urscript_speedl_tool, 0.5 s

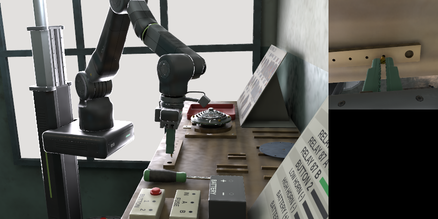R 4 342 969, -8 100 1, -16 0 -99, 8. Base. Camera 378, -1 23 97, 100 4 0

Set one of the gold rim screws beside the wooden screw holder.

speedl(in_tool([0.000, 0.002, 0.001, 0.00, 0.00, 0.00]), a=5)
rq_move(254)
set_base([0.000, 0.000, 0.000])
